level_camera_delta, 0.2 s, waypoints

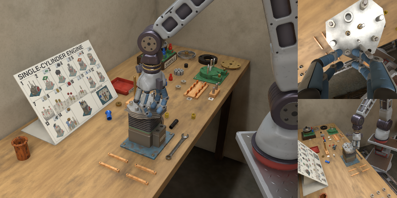R 8 574 881, 0 100 0, 83 0 56, 22, tips 18 -19 147, 18 19 147, -18 19 146, -18 -19 146. Base. Camera 761, 0 52 86, 100 0 0

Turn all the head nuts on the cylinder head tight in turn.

R500500500500500500499t500500500i500500500m500500500r500500500 B500500500
